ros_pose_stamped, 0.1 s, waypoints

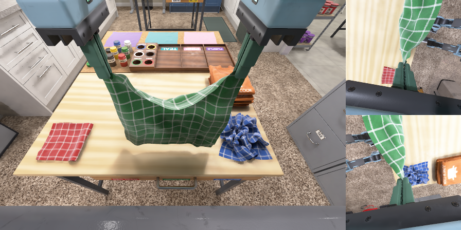R 429 -131 1112, 0 0 -100, 100 0 0, 2. L 426 131 1114, 0 0 -100, -100 1 0, 2. Base. Head 0 53. Camera 199 0 1272, 61 0 -80, 0 -100 0
right_pose: {position: {x: 0.4288, y: -0.1314, z: 1.1120}, orientation: {x: -0.708, y: -0.706, z: -0.002, w: 0.002}}
right_gripper: {position: 0.0018}
left_pose: {position: {x: 0.4256, y: 0.1306, z: 1.1136}, orientation: {x: -0.704, y: 0.710, z: -0.001, w: 0.001}}
left_gripper: {position: 0.0021}
base: {forward: 0.0000, left: 0.0000, turn_left: 0.000}
head: {pan: 0.000, tilt: 0.921}

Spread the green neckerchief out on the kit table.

right_pose: {position: {x: 0.4289, y: -0.1311, z: 1.1121}, orientation: {x: -0.709, y: -0.706, z: -0.001, w: 0.001}}
right_gripper: {position: 0.0041}
left_pose: {position: {x: 0.4257, y: 0.1310, z: 1.1135}, orientation: {x: -0.704, y: 0.710, z: -0.001, w: 0.000}}
left_gripper: {position: 0.0050}
base: {forward: -0.0009, left: 0.0600, turn_left: -0.003}
head: {pan: 0.000, tilt: 0.925}
